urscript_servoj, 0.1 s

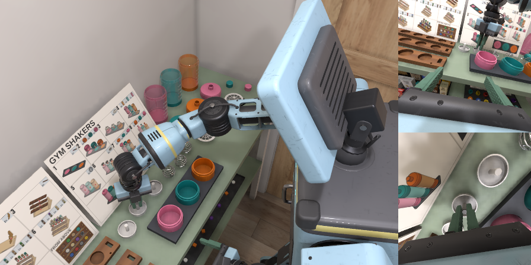R joints 86 5 -98 47 -93 75 -76, 566 -64 35, 0 0 -100, -87 -50 0, 10. L joints 64 36 -123 131 -39 -89 -75, 329 89 60, 90 -29 -31, -31 -95 0, 96. Torso joints 515. Base. Camera 228 531 1106, 13 -66 -74, -98 -20 0
servoj([1.4986, 0.0796, -1.7069, 0.8264, -1.6260, 1.3172, -1.3249]) # right
rq_move(231) # right
servoj([1.1251, 0.6244, -2.1456, 2.2884, -0.6759, -1.5582, -1.3053]) # left
rq_move(32) # left
set_torso([0.515])
set_base([0.000, 0.000, 0.0000])

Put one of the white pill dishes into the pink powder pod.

servoj([1.5307, 0.1037, -1.6993, 0.8851, -1.6184, 1.3449, -1.2945]) # right
rq_move(255) # right
set_base([0.000, 0.000, -0.0001])
